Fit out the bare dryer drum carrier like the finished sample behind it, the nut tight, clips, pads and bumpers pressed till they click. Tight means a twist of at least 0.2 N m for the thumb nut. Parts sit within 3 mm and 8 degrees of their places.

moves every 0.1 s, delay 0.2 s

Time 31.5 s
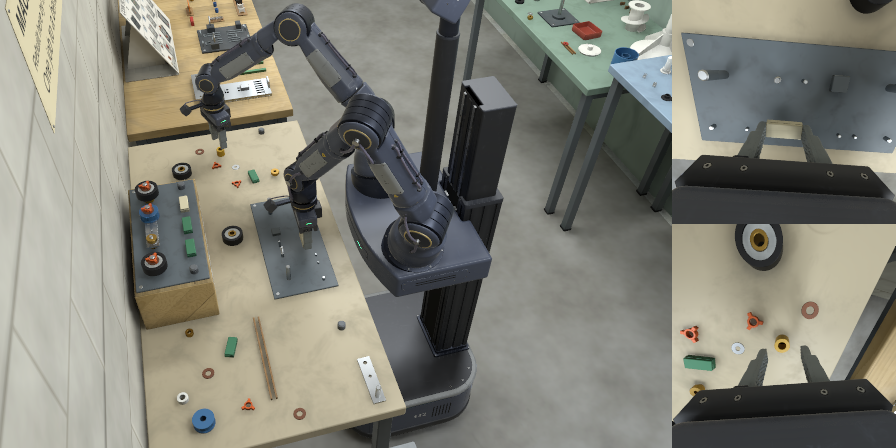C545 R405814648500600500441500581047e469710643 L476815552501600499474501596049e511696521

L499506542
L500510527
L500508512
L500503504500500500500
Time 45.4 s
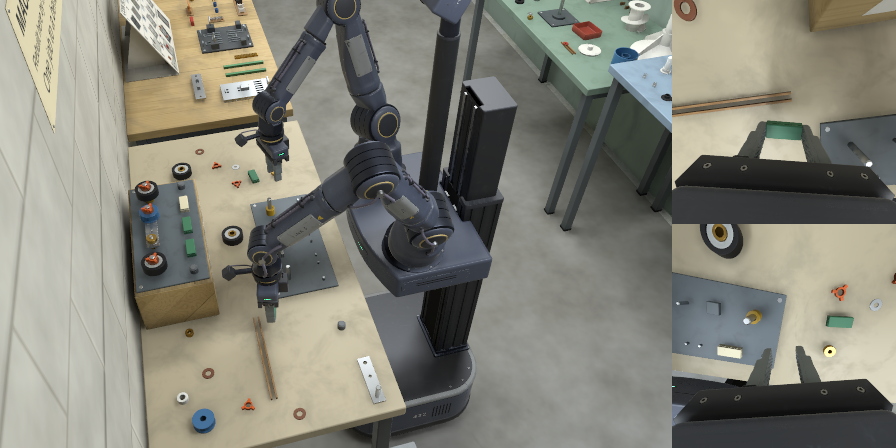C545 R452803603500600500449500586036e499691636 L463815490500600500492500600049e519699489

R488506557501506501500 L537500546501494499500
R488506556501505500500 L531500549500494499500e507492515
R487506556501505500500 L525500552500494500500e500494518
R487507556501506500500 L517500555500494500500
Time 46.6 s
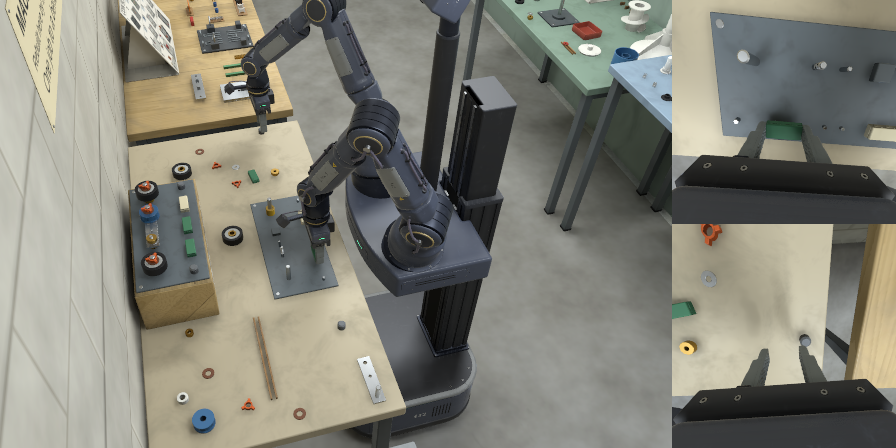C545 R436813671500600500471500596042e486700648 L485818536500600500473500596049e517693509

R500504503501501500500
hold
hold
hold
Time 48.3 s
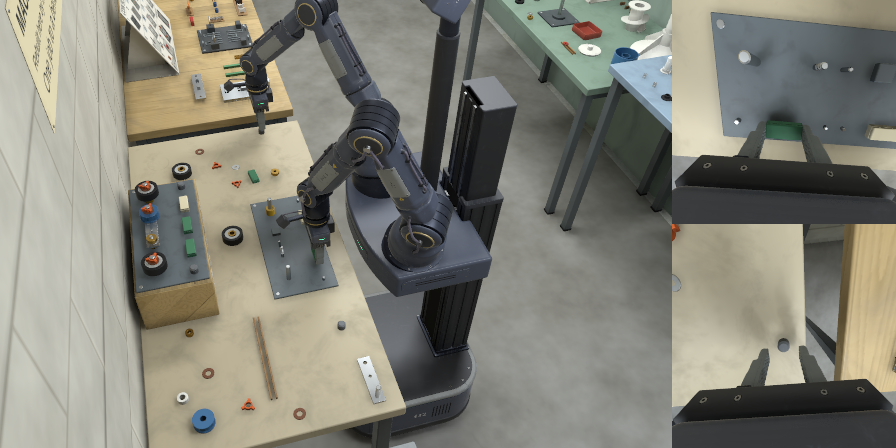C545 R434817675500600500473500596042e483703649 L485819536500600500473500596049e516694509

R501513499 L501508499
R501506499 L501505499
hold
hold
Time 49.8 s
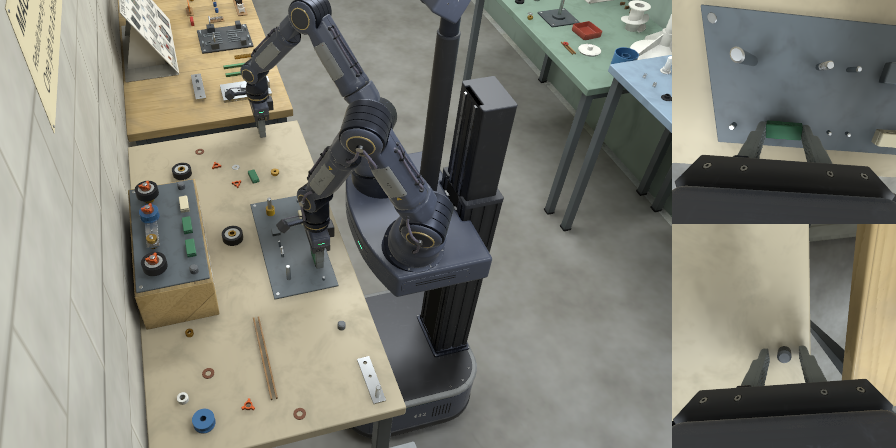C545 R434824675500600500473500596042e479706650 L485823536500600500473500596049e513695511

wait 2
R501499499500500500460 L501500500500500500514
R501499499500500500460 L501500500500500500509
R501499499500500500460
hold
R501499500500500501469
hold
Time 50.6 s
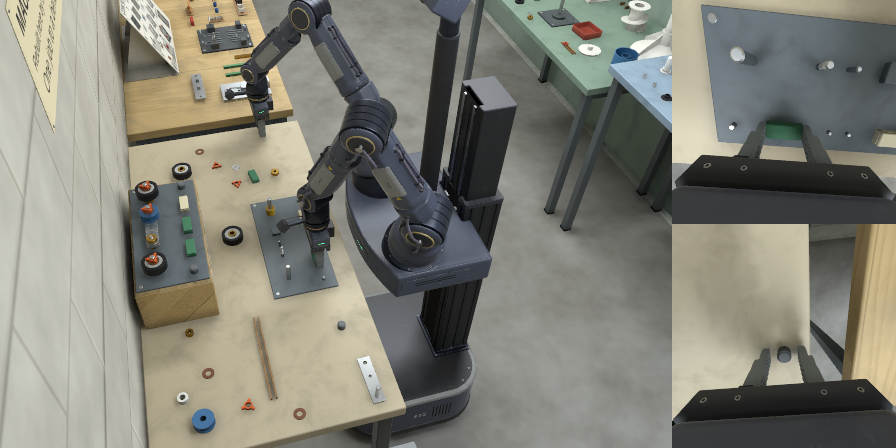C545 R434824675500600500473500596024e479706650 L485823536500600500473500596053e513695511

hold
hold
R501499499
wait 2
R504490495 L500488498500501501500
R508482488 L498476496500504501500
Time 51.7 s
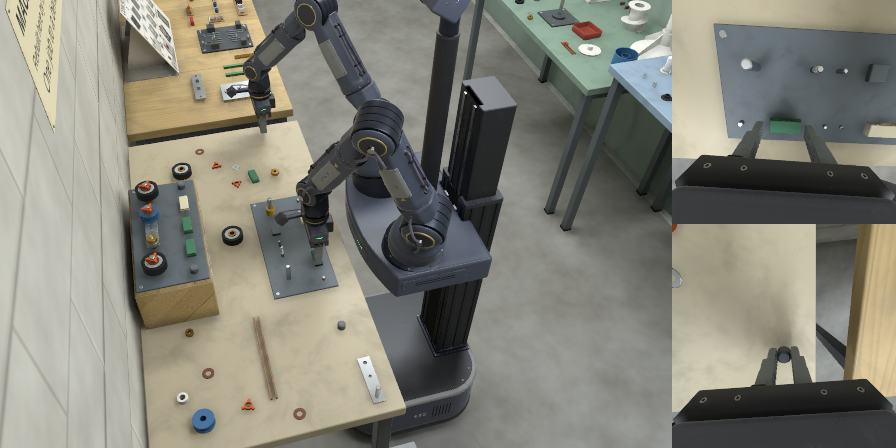C545 R439819668499600500473500596019e487699647 L482813533497600499481500598058e524692504

R529496449 L464490460500518505500
R528496449 L463496459500518505500
R525496448 L464501459500517506500
R524496445 L463503459501518506500
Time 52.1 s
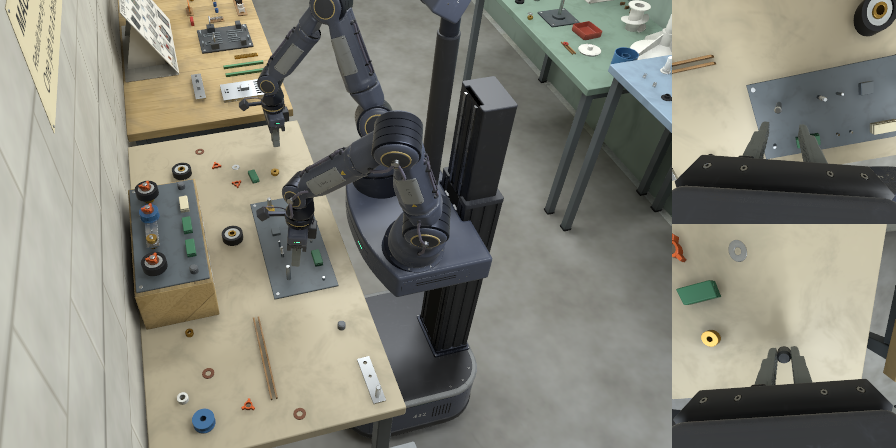C545 R451817647499600500473499596019e497693642 L468805518490599501507500600041e527693495

R521496444 L463505459501518506500
R518496445 L463505459501517506500
R516496444 L463506460502517506500
R515497444 L463506461502518506500
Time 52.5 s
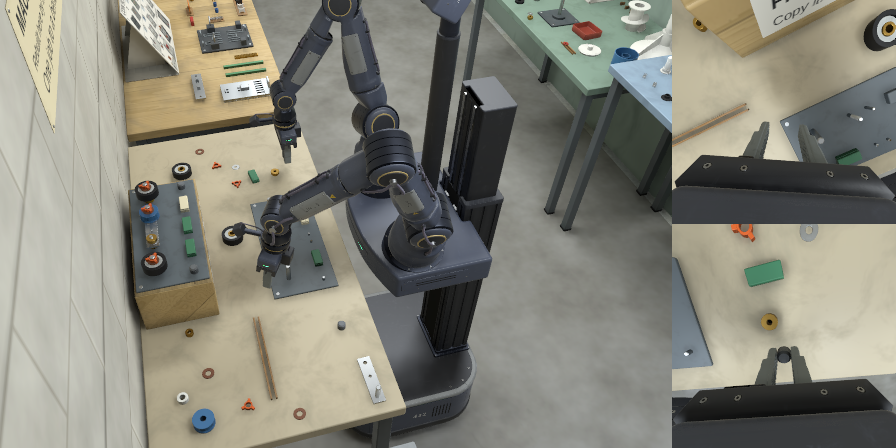C545 R460816625499600500473499596019e501691638 L453807501483598506531500595041e521699486

R514497443e491498472 L463506463502518505500
R513499444e490498468 L460506464503518505500
R509505456 L456506469503518505500
R506510472499500499500 L454506476503517505500
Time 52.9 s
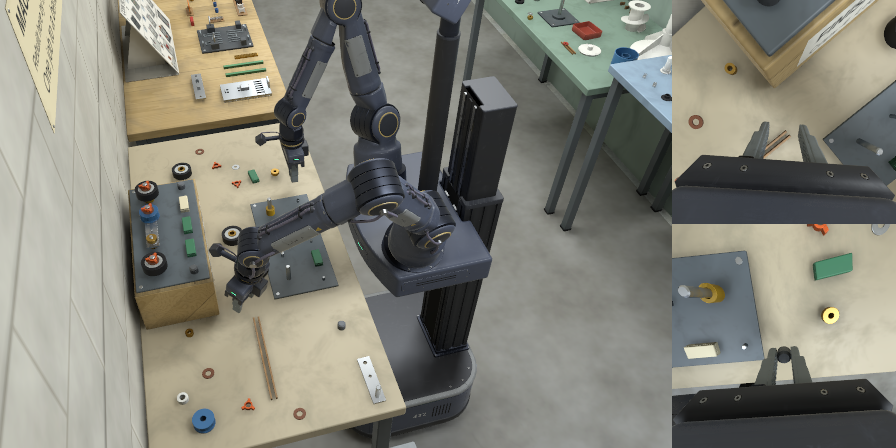C545 R467814602499600501473499596018e498690628 L438809484479597514554500584041e514710474

R503508487 L450505489504517505500
L450507499504517504500
L461510505503514504500
L476513505502510503500
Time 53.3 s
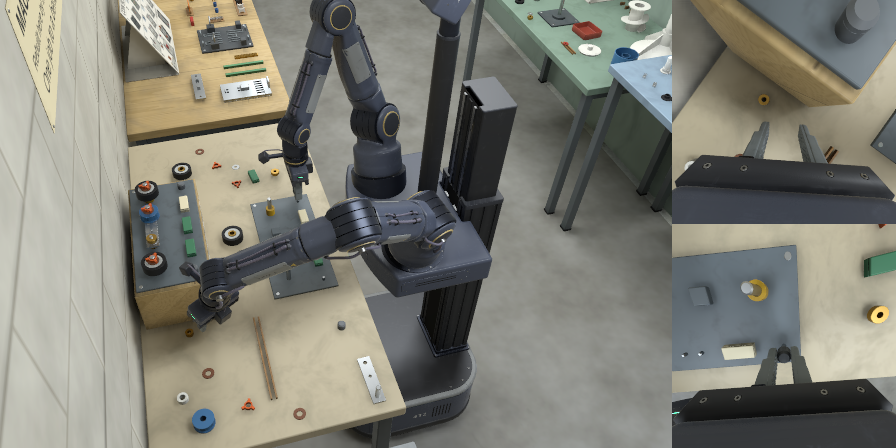C545 R469817591500600500473500596018e494690621 L418812475478594525573499568041e501728468

L488509503
hold
hold
hold
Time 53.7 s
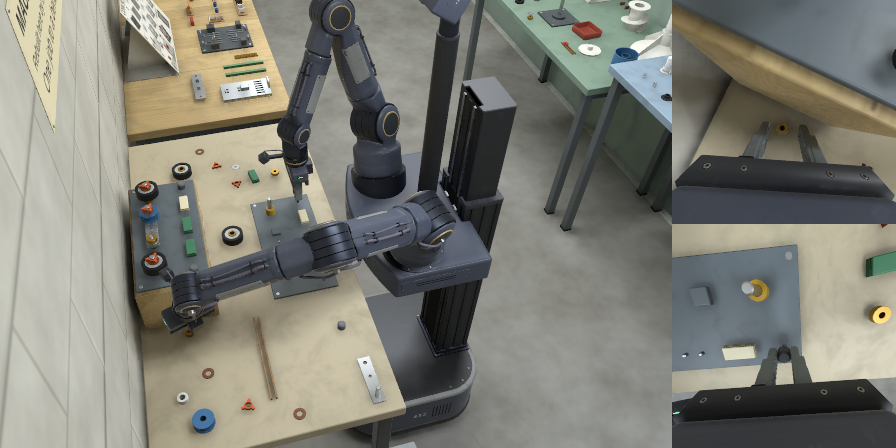C545 R469817591500600500473500596018e494690621 L409817477479593531581499559041e495736468

hold
hold
R500500501
hold
R500500501
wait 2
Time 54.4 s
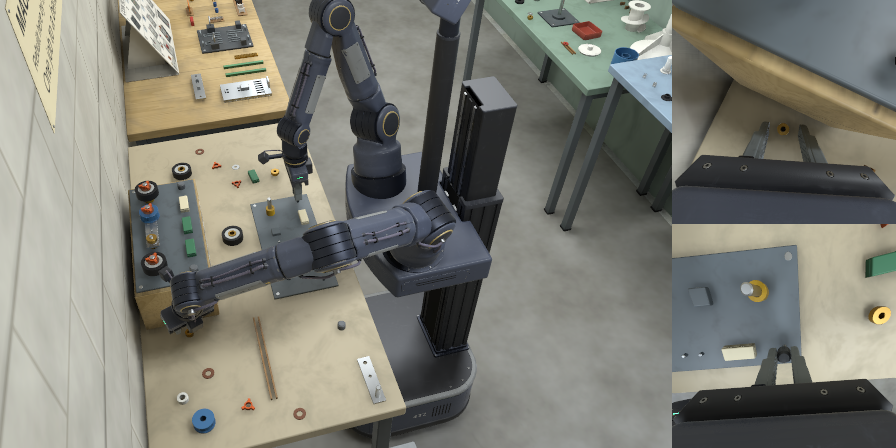C545 R469818592500600500473500596018e494691621 L409816477478593530581500559041e495736468

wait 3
R502502501 L500508501500501500500
R502505501 L500516501
R501508501 L500518501
R501508501 L500512501
R501505501 L501505501
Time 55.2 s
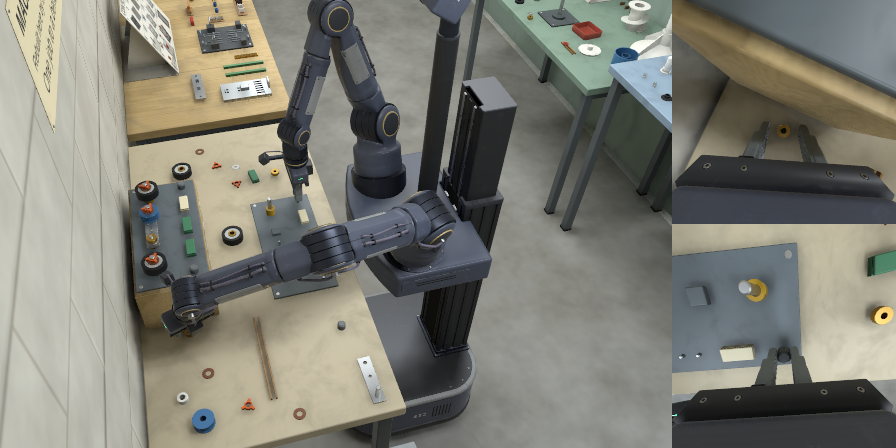C545 R469820592500600500473500596018e493691619 L409822477479593531581499558041e494739468

hold
hold
hold
R501502501
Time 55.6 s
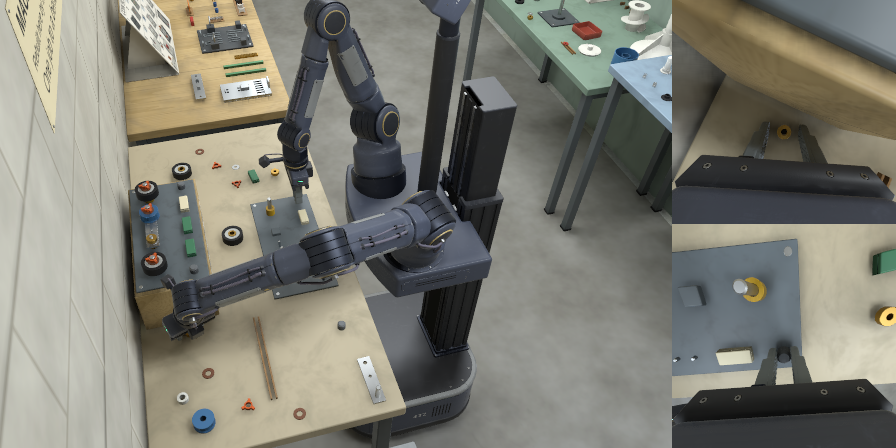C545 R469821592500600500473500596018e491692618 L409823477479593531581500558041e494739468

R501505501
R501506501
R501506501
hold
R501504501
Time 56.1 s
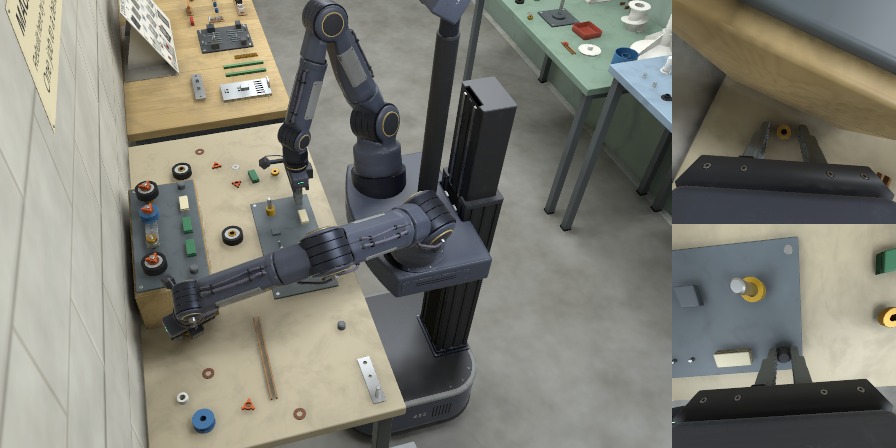C545 R469822592500600500473500596019e490692616 L409823477479593531581500558041e494739468

L500500501
hold
hold
R501501501
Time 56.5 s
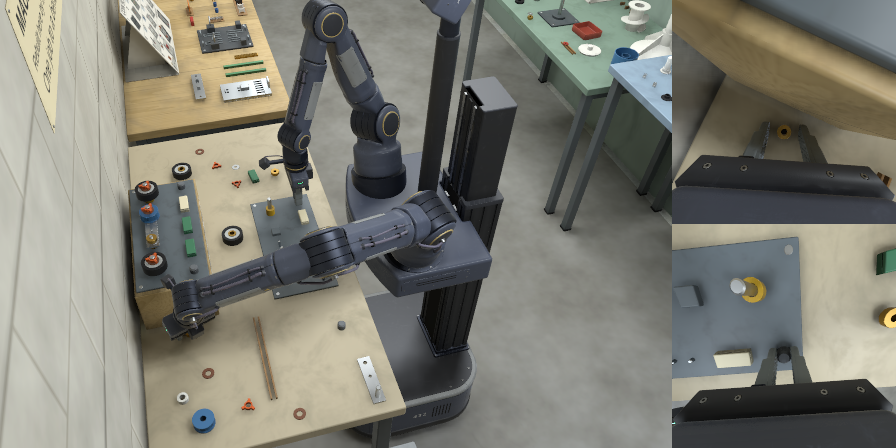C545 R469822592500600500473500596018e490692616 L408823477479593531581500558041e493740468

R501499501
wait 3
R501500501500500500514 L501499500500500501460
R501500501500500500509
hold
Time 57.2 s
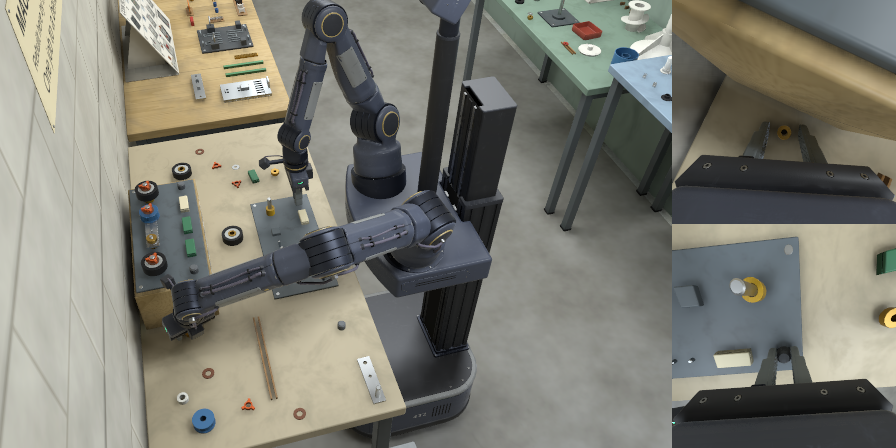C545 R469822592500600500473500596018e490692616 L408823477478593531581500558041e494740468

hold
L501499501
hold
hold
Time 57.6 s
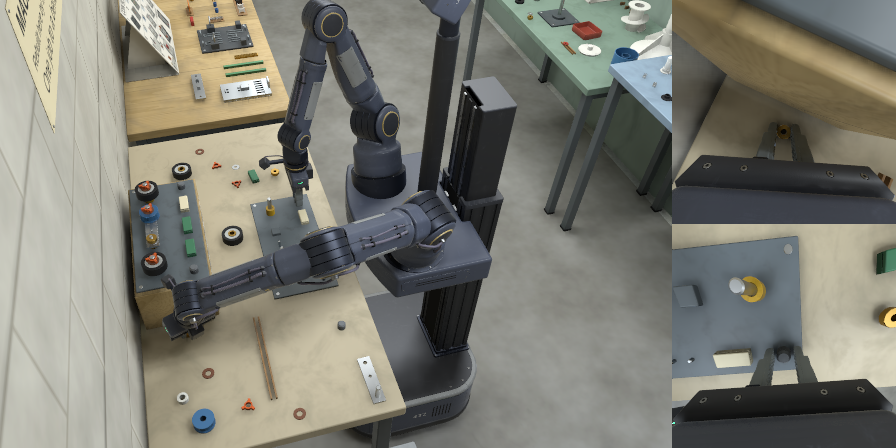C545 R469823592500600500473500596027e490692616 L408823477478593531581500558019e494739468

hold
R500489501 L505490501500499500500
R495480504 L511483501500497500500
R480479512 L528481502500494500500
R464487522500500500540 L543487503500492500500
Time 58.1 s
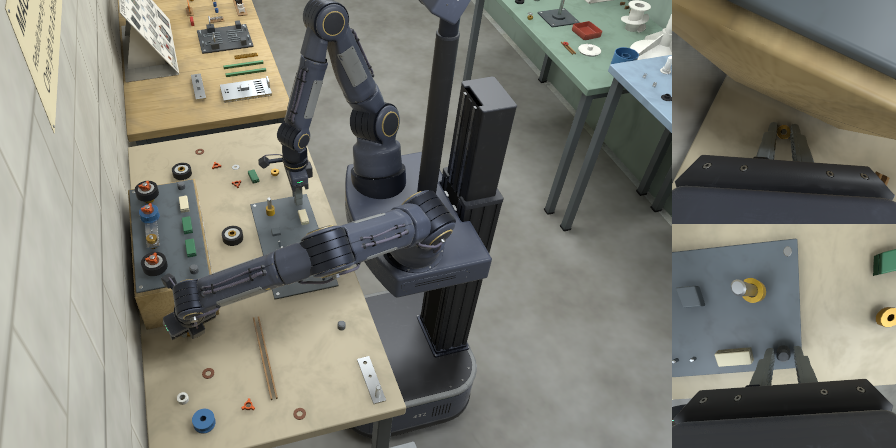C545 R468819592500600500473500596027e493691620 L410820477477593530580500560019e496736467

R455493527500500500540 L550491504500490500500
R452496528501500500540 L552493508500490499500
R452497527501500500540 L548493517500491499500
R450497527500500501540 L545492525500490499500
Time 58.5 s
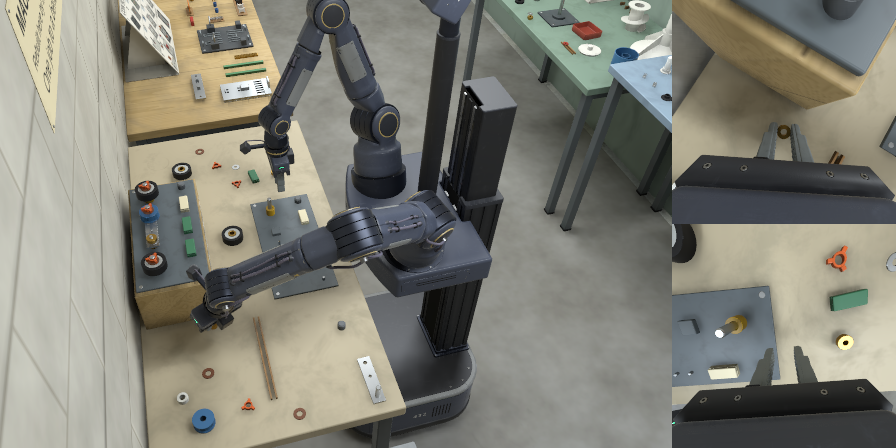C545 R451815601500600500473500596029e490693627 L429816479473593527572501570019e511720466

R450497526500500501535 L539491535500490500500
R451497523 L533491541500491500500
R449497520 L528492544501491499500
R448497519 L524492546501490499500
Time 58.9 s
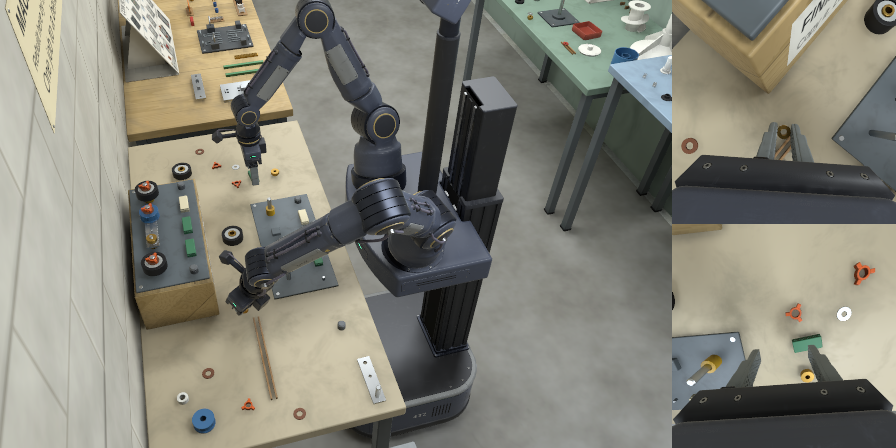C545 R430814611500600500473500596078e481698628 L444813492470593522561501579019e521707473

R448497517 L520492548500490500500
R447497515 L519491550500491500500
R448498513 L517492549500491500500
R446497511 L517492550500490500500
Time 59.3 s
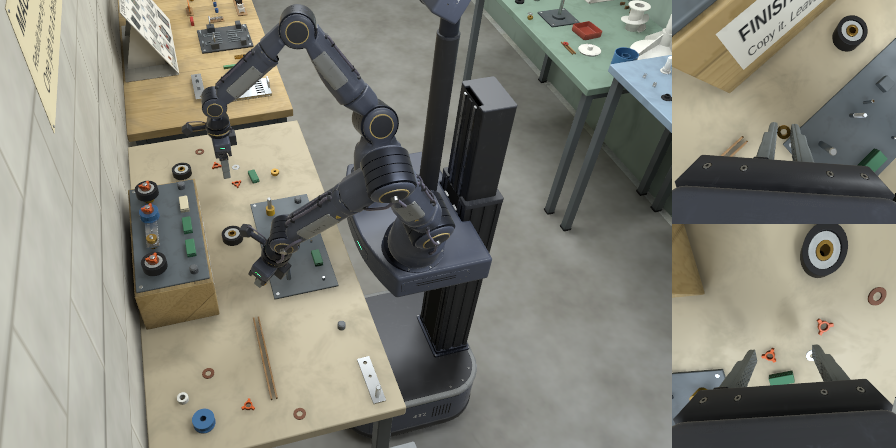C545 R408813618500600500473500596079e469706628 L453810512467593518550500587019e524698486

R446498511 L517493550500490500500
R448499511 L516494548501491500500
R460505509 L513501538501492500500
R473509505 L509507526500494500500
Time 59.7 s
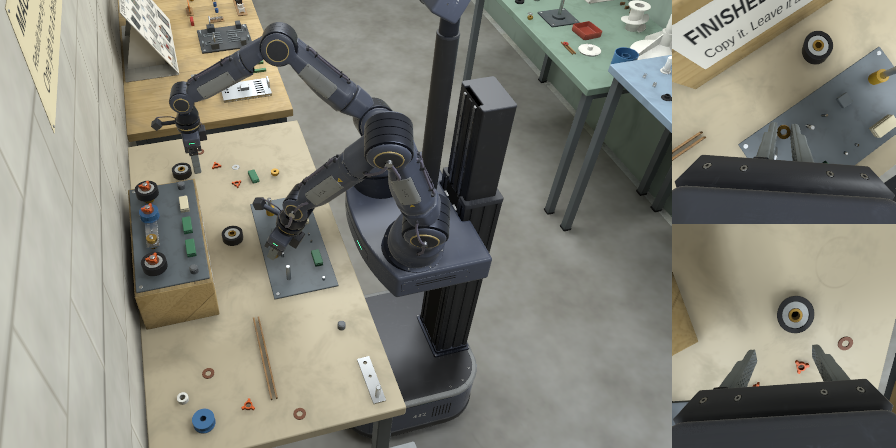C545 R386812622501600500473500596079e457719627 L459807532465593514538500593019e524692503

R488508501 L506507512
L503503504500499500500
hold
hold
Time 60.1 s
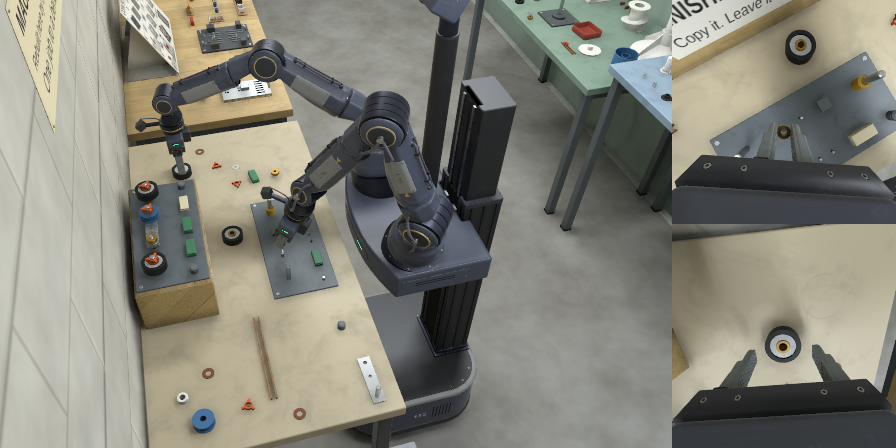C545 R379816624500600500473500596079e451727626 L461809539464593512532500595019e522691512

hold
hold
R501498500
R501497499
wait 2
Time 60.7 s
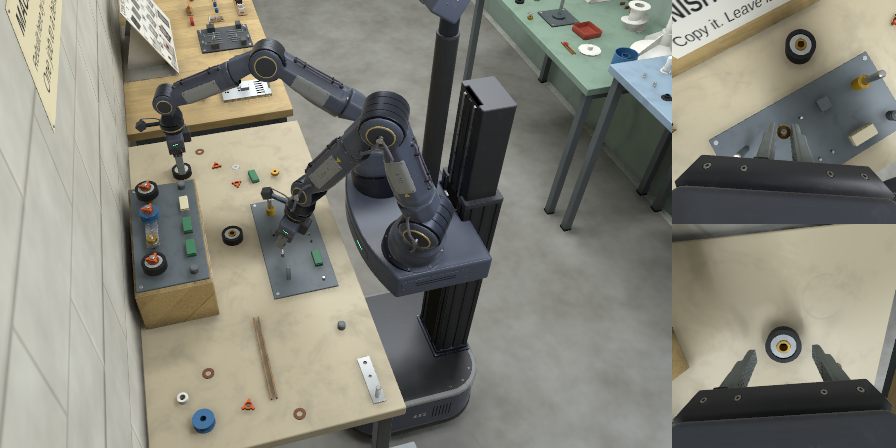C545 R379815623500600500473500596079e452727626 L461810539465593512532500595019e522691512

hold
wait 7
R501511500 L501503500
R500523500 L501506500
R500525500 L501508500
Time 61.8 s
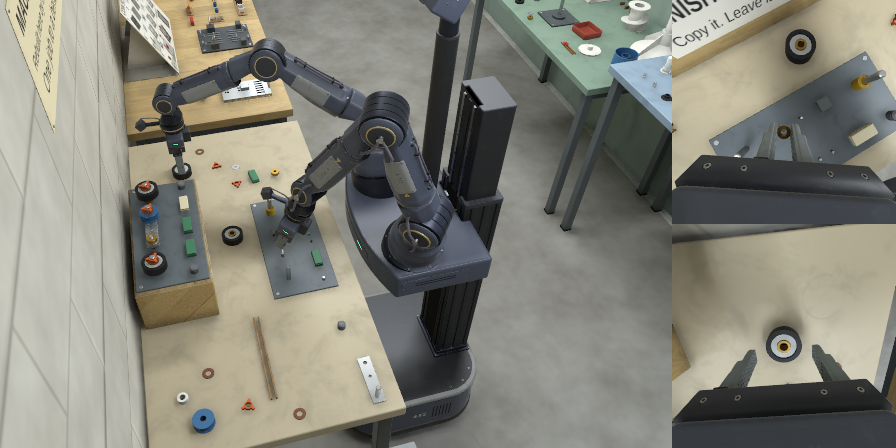C545 R379816623500600500473500596079e451727626 L461810539464593512532500595019e522691513

R501517500 L501508500
R501507500
hold
R501499499
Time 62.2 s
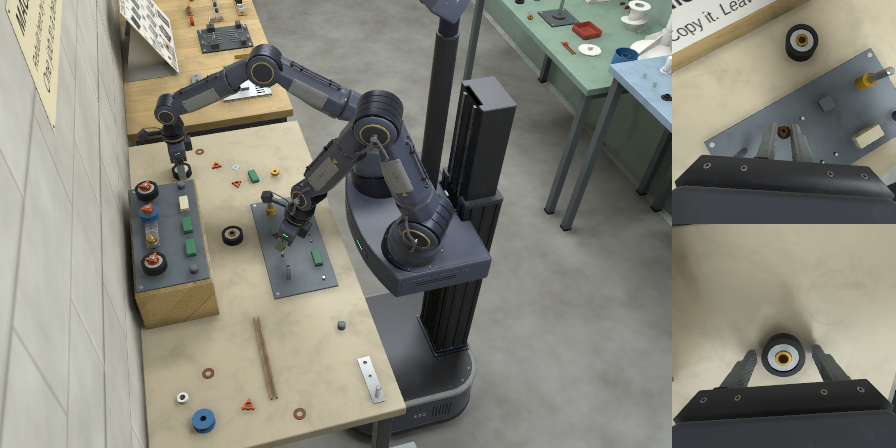C545 R378824623500600500473500596079e449731626 L461813539465593512532500595019e519692515

hold
L502501499
L502507499
L501515499
L501519500
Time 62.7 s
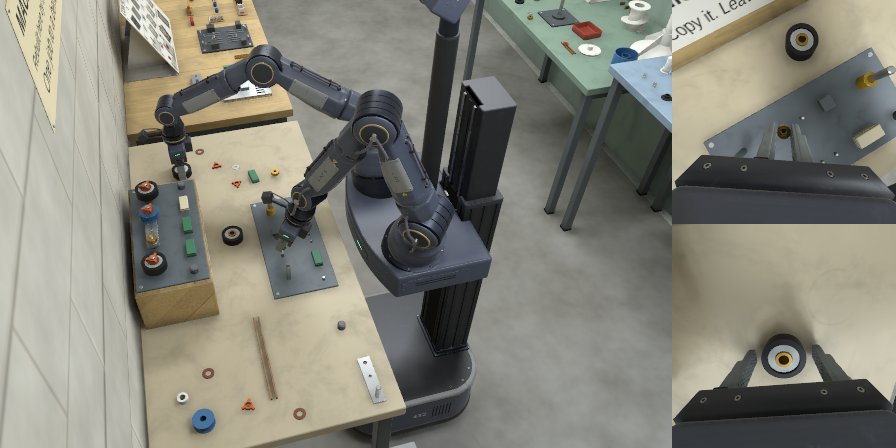C545 R378824623500600500473500596079e449731626 L461814539464593512532500595019e518692515

L502518500
L502513499
L502507499
hold
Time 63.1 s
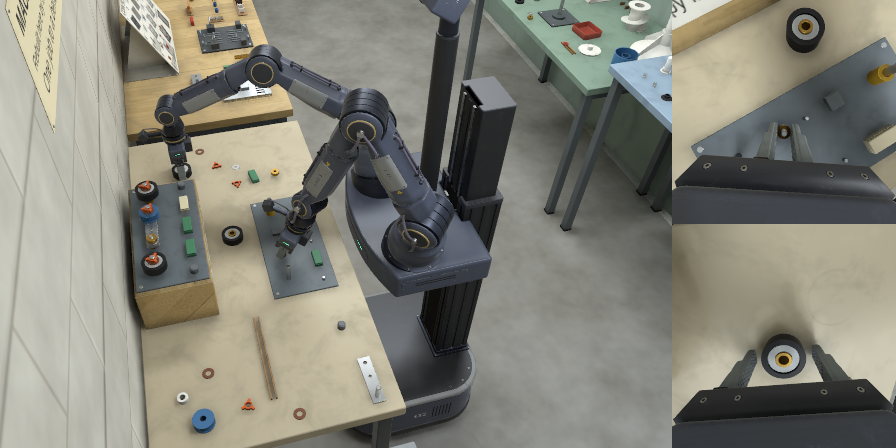C545 R378824623500600500473500596079e449731626 L461821539464593512532500595019e512695521

hold
R501499500500500500460 L502501500500500499514
R501499500500500500460 L502501500500500499509
R501499499500500500460 L502501499500500500500
R501498499500500500460
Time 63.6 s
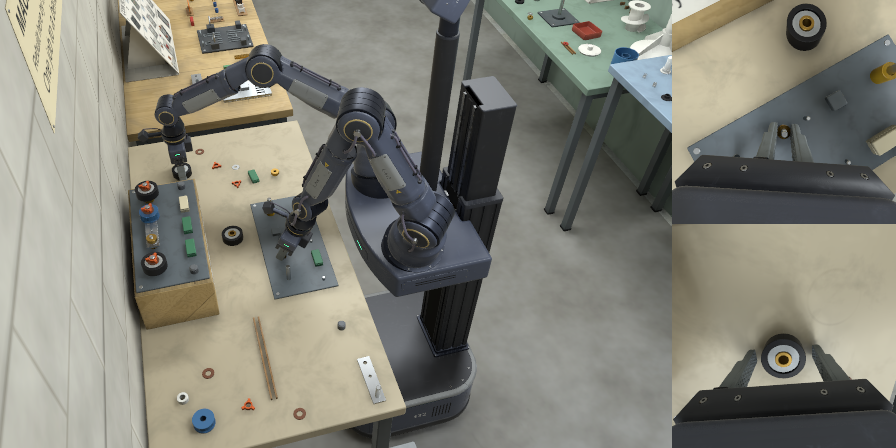C545 R378824623500600500473500596079e449731626 L461822539465593512532500595019e511695521

R501498500500500500460
R501499500500500500490
R501499500500500500490
R502499499500500500490
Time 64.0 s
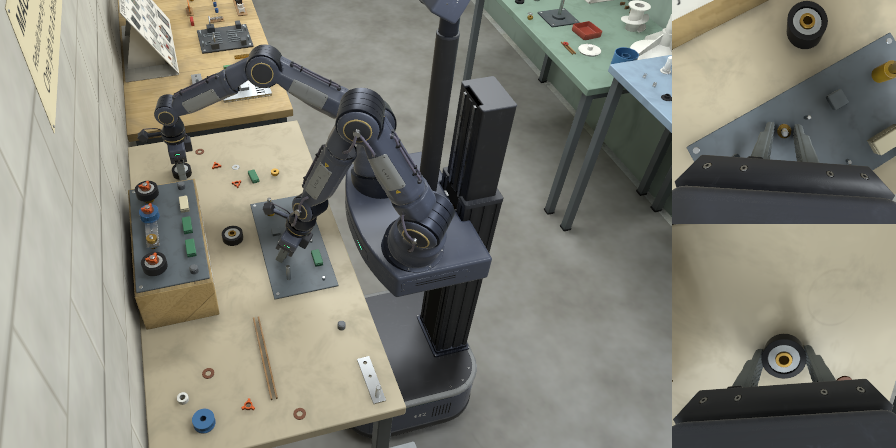C545 R378824623500600500473500596056e449731626 L461822539465593512532500595028e511696522

hold
L501499500
hold
hold
hold
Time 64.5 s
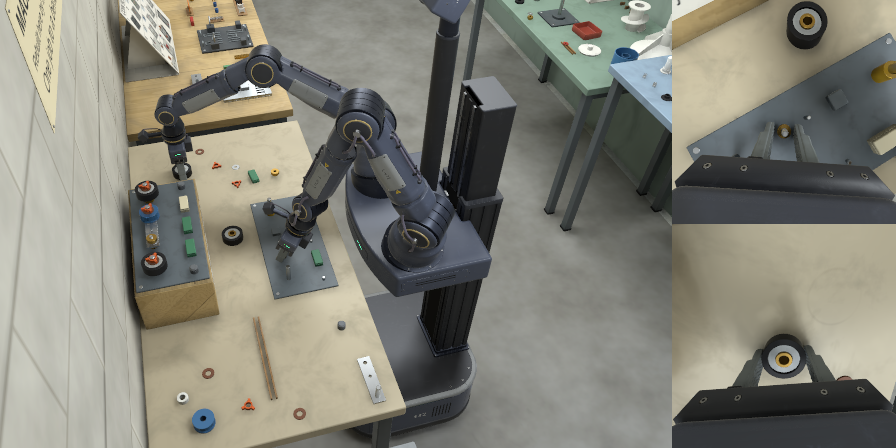C545 R379824623500600500473500596056e449731626 L461822539464593512532500595028e511695522

R504489497 L501489500
R510480494 L501476499
R524475484 L501460497500498499500
R538479475 L501453492500497498500
R545482470 L500459477499496498500
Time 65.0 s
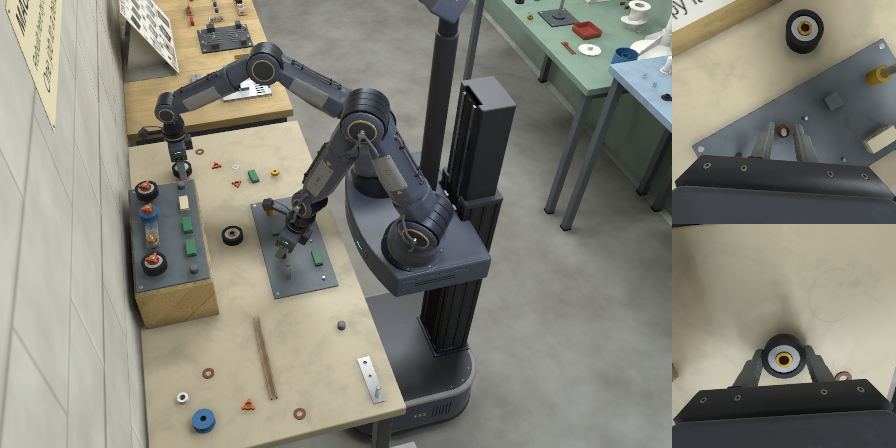C545 R381820622500600500473500596056e453724625 L461816539465593512532500595028e519692515

R548484470 L498472461499495497519
R547485471 L494490451499495497500
R546485471 L488501448499495497500
R546485470 L483506448499495497500
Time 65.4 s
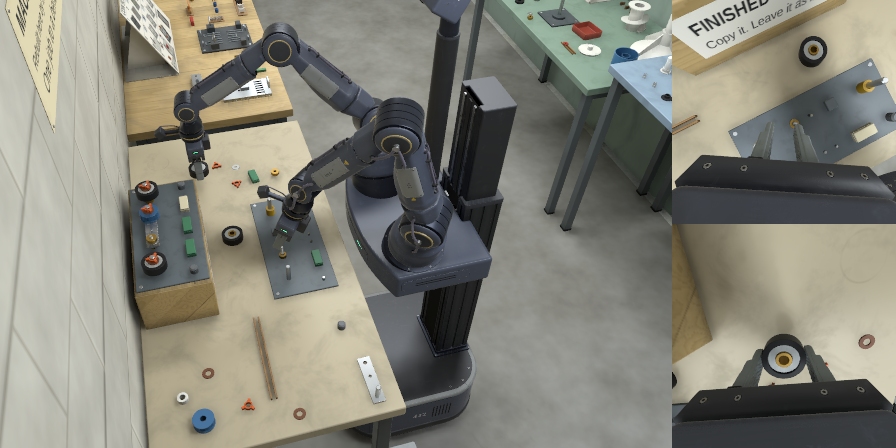C545 R399813610500600500473500596056e465709623 L460801527467594509526500597029e531690501

R546485470 L479506449499494497500
R547485470 L476506449499494497500
R546485471 L475506451499495497500
R547485470 L474506451499495497500
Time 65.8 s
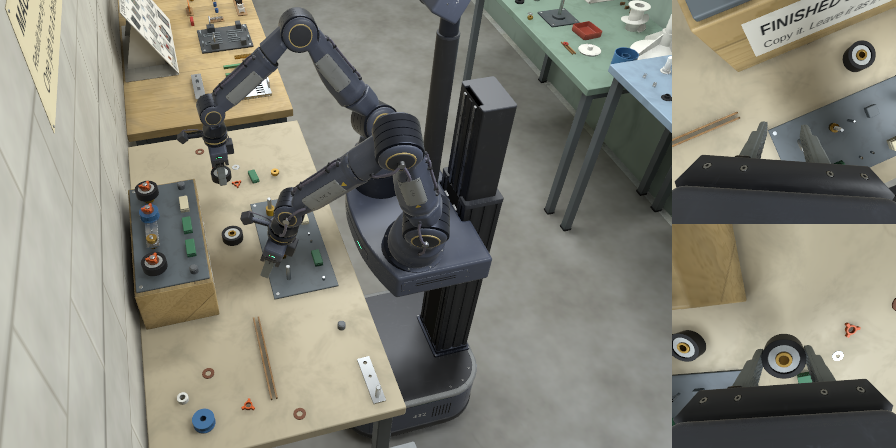C545 R418807599500600500473500596056e478699621 L453803506471596506519500598047e525694494

R547486470 L473506451499494497500
R548491470 L473506451499494497500
R545498472 L473506453499495497500
R533509480 L473506453499495497500
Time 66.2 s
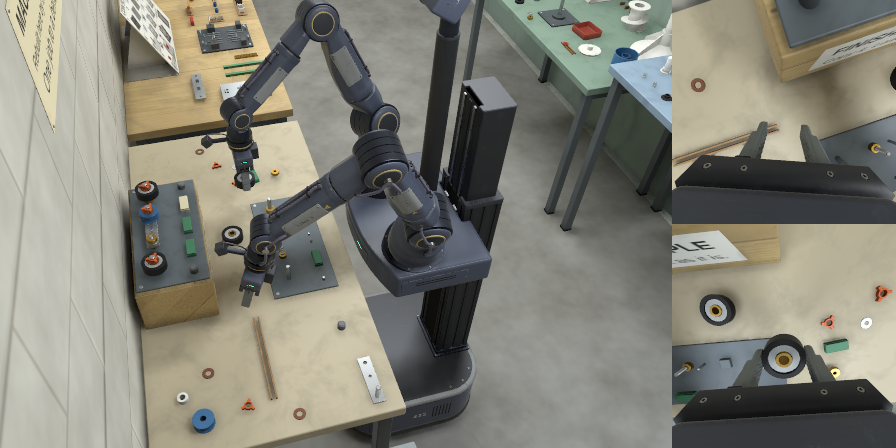C545 R437801587500600500473500596056e489693621 L442806485476597503511499599047e516701488

R521515487 L473506452499494497500
R509512495 L473506452499494497500
R503504499 L474506453499495497500
R501500501 L474506453500495498500
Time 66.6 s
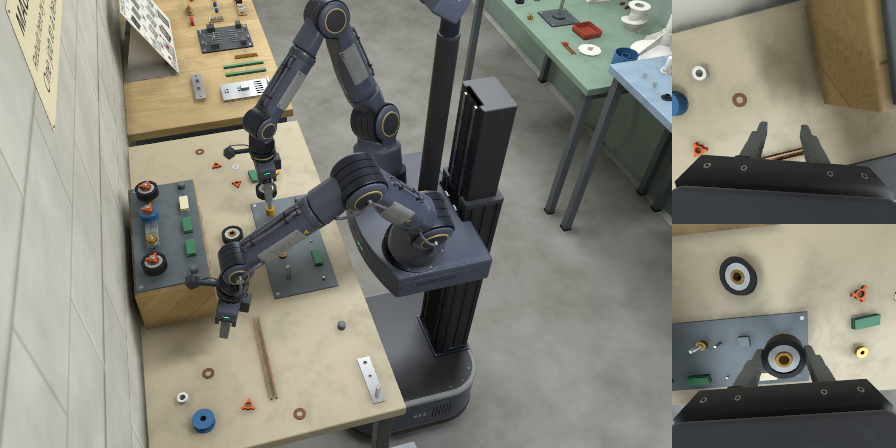C545 R449805579500600500473500596056e490692618 L431809465480598501503500600047e505711482

L474505453500494498500
L474506454499494497500
L475506458499495497500
L480510466499496498500
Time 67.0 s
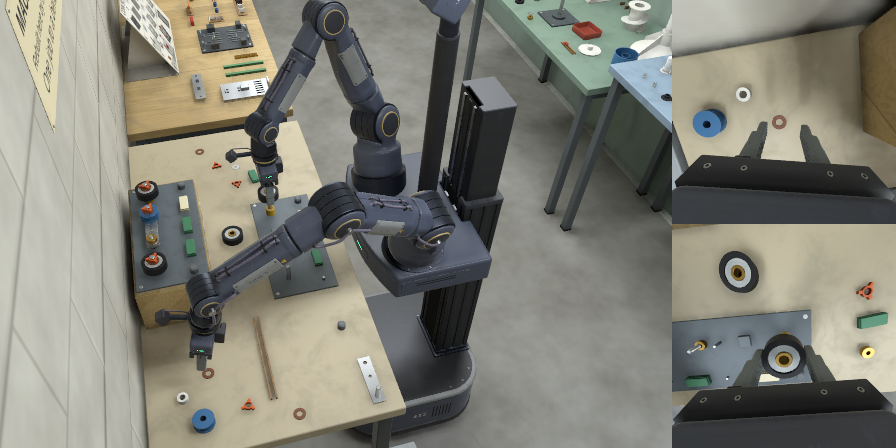C545 R450806579500600500473500596056e490692618 L421812446485599500496499600047e495727476

L487513476499497499500
L493510488499498500500
L497504495
hold
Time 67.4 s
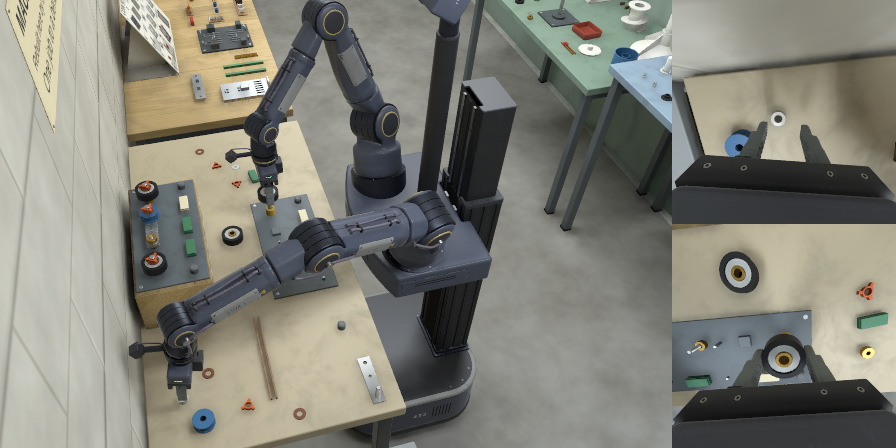C545 R450806579500600500473500596056e490692618 L414817433488599499491500600047e487745473

hold
hold
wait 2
R501500501 L501498502
hold
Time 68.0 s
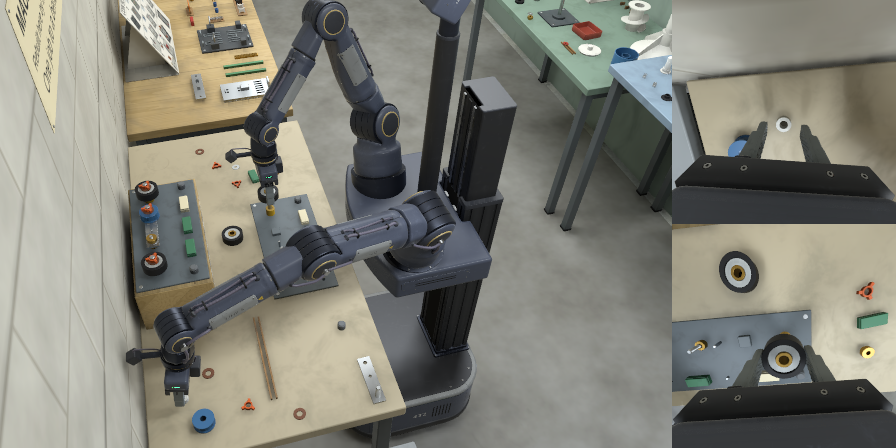C545 R450806579500600500473500596056e490692618 L413817432488599499490500600047e487746473

L501498502
hold
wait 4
R501502502 L501508500
R501504502 L501517500
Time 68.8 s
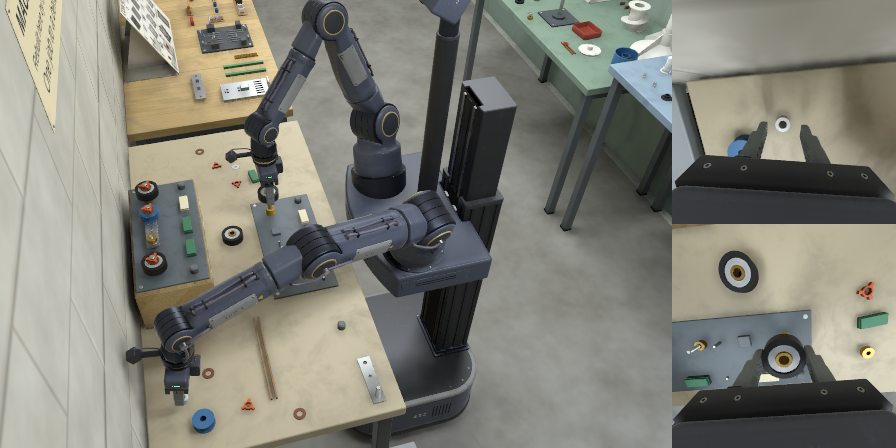C545 R450806579500600500473500596056e490692618 L413817432488599499490500600047e487745473

R501507502 L501519500
R501507501 L500512500
R501505501 L501505501
hold
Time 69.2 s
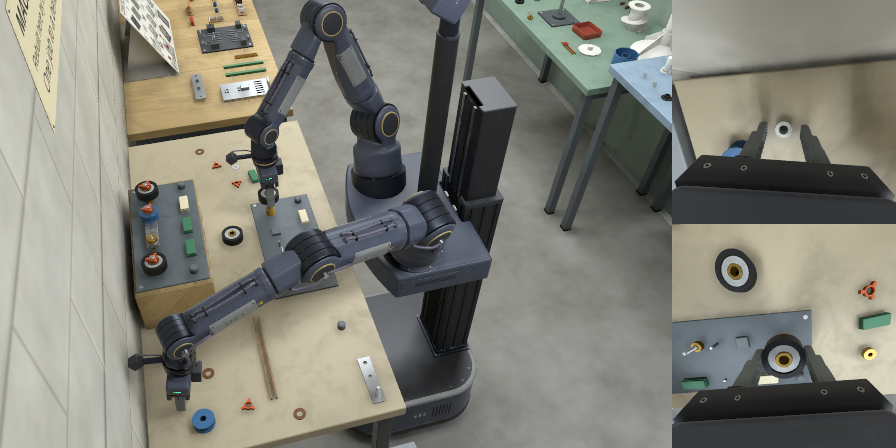C545 R450809580500600500473500596056e489693617 L413823432488599499490500600047e486749473

hold
hold
R501506501
R501513501
R501517501
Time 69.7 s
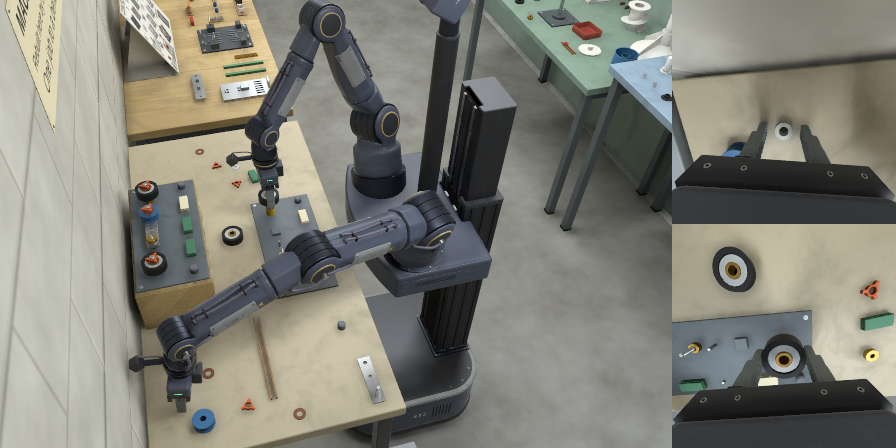C545 R450809580500600500473500596056e488693616 L413824432488599499490500600047e486748473

R501516501
R501512501
R500506500
R500502500
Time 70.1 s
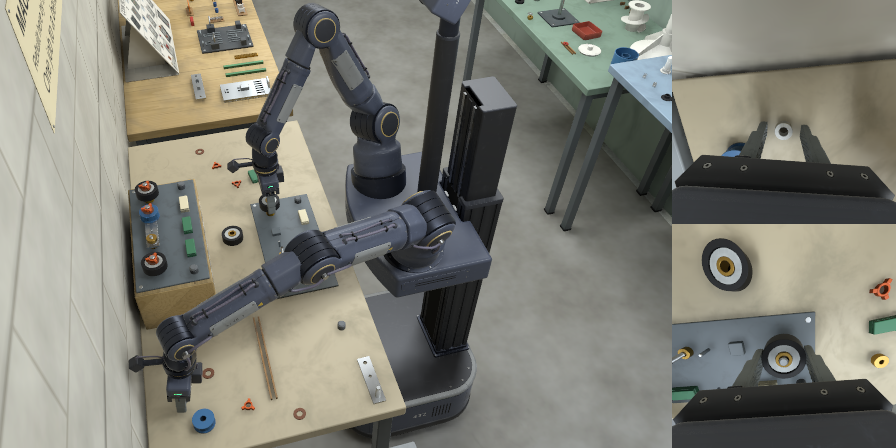C545 R450816580500600500473500596056e484695612 L413824432488599499490500600047e486748473

hold
R501500501
hold
R501500501500500500514 L501499501500500500460
R501500501500500500509 L501499501500500500460
L501499501500500500460
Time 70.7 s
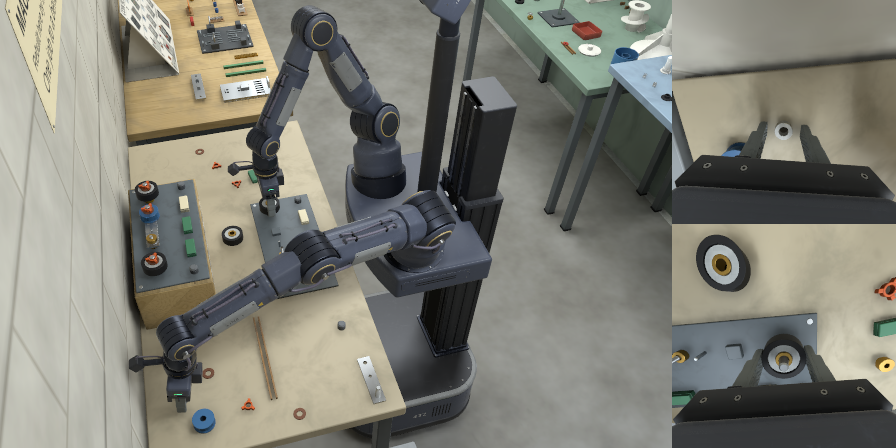C545 R450817579500600500473500596056e484696612 L413824432488599499490500600047e486749473

hold
L501499501500500500462
hold
hold
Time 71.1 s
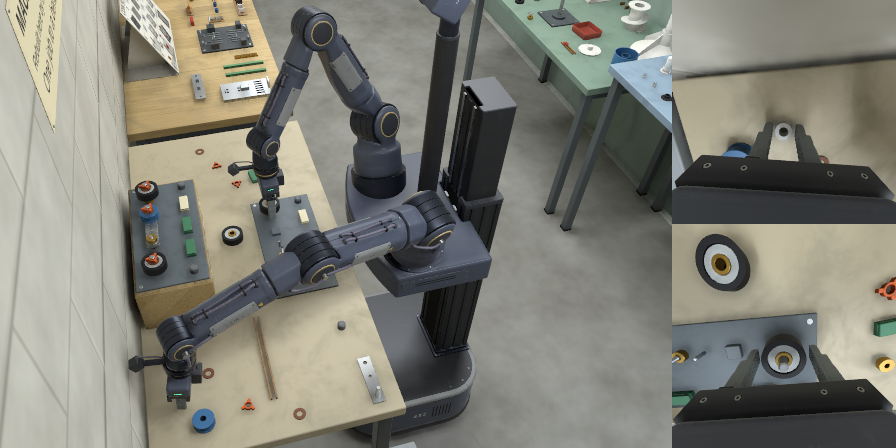C545 R450818580500600500473500596067e484696612 L413824432488599499490500600024e486749473

hold
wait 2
R501489501 L503489502
R501478500 L505479506
R500467496 L514473516
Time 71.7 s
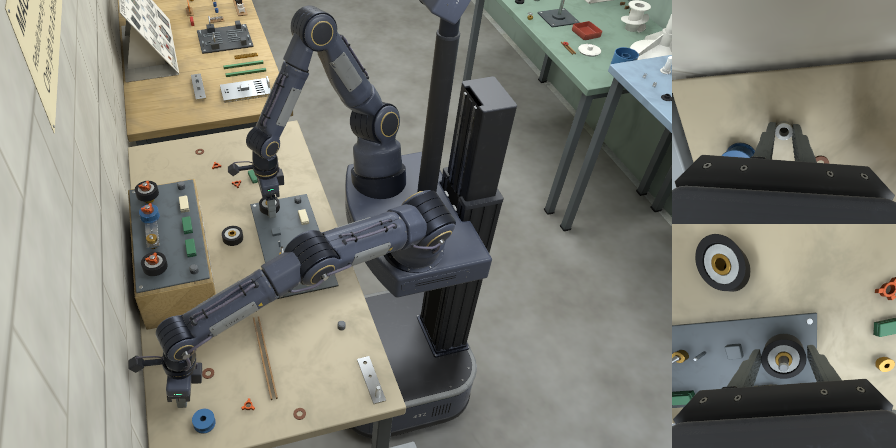C545 R450816580500600500473500596065e484695613 L413823432488599499490500600023e486748473

R499462492 L523476526
R494474480 L530481533
R487493467500500500514 L534487538
R476509463 L535493540
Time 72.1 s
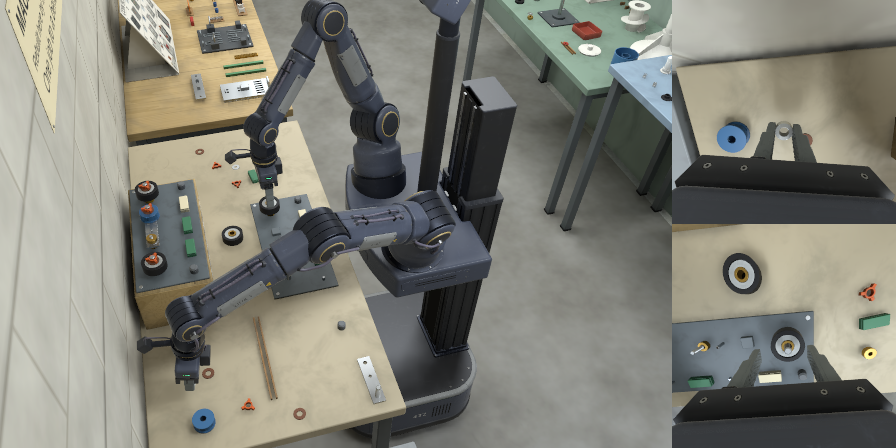C545 R449803575500600500473500596065e490692617 L421814441488599498490501600023e494728476

R466514467 L536494542
R460516474 L536494543
R459517479 L535493543
R466518484 L533494544
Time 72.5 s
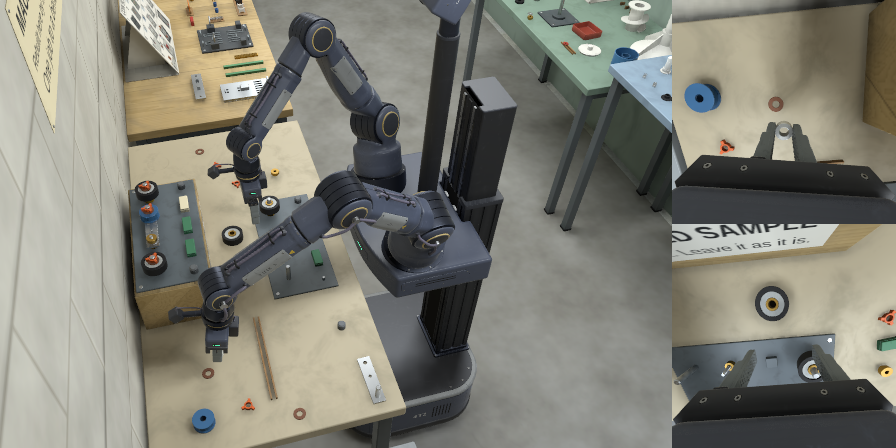C545 R436808561500600501473500596079e480699603 L434811458487599498490500600023e505711482

R476519490 L532494546
R488514496 L530494547
L529493546
L528493548
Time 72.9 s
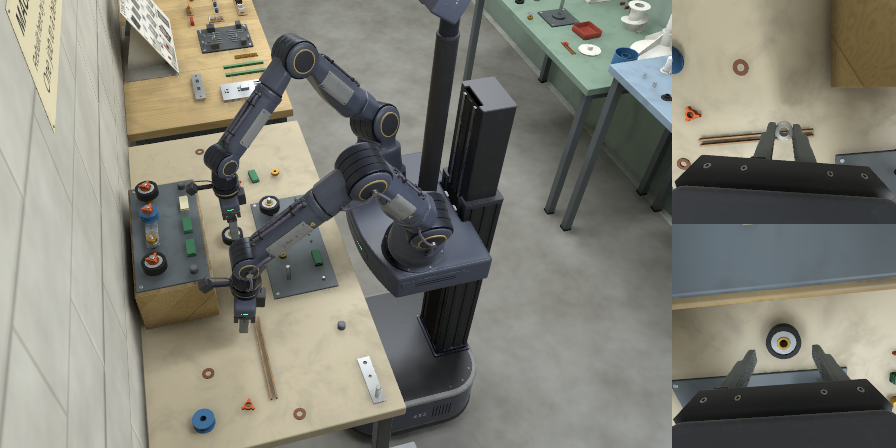C545 R426815556500600500473500596079e471707597 L447809476488599498490500600023e514701489

L526494549
L524494548
L523494548
L523494550
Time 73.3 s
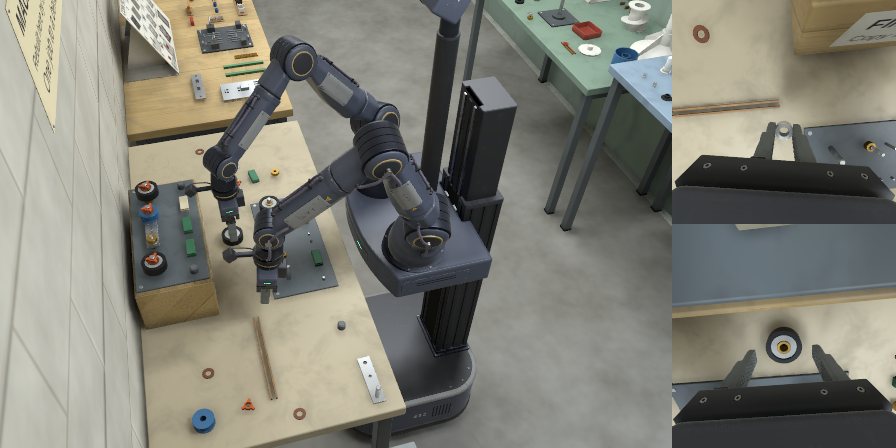C545 R426815556500600500473500596079e471707597 L457807496488599498490500600023e521695497

L523496550
L519501540
L514508529501500500500
L508509515
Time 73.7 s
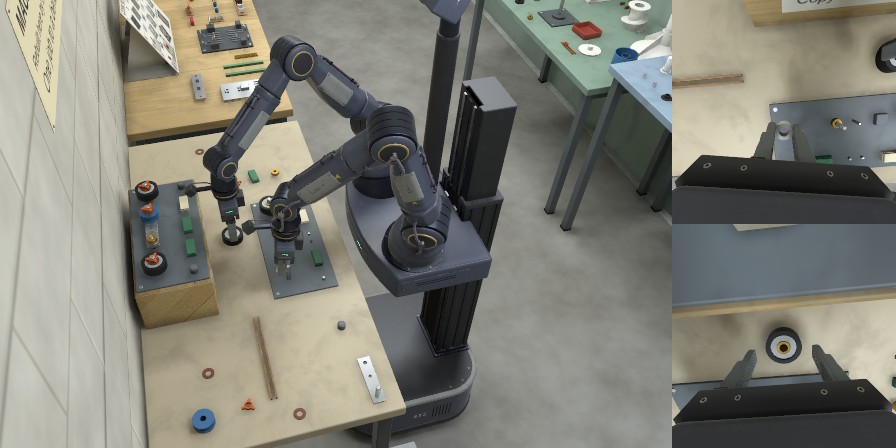C545 R426815556500600500473500596079e471707597 L465805515488599498490501600023e526691503

L503504506
hold
R501499500
hold
